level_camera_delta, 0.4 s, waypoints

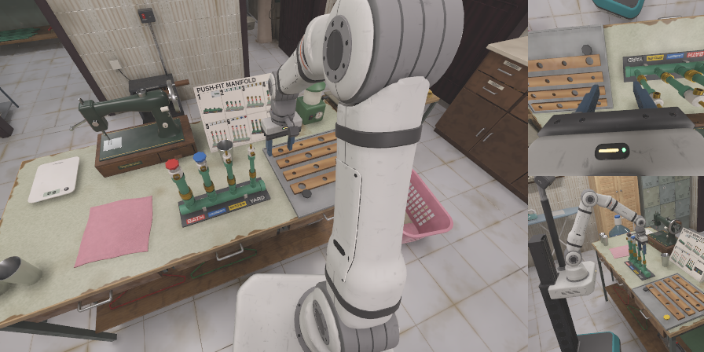R 52 533 534, 0 100 0, -93 0 -36, 62. Camera 805, 0 78 62, 100 0 0

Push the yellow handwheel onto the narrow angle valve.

R637552525
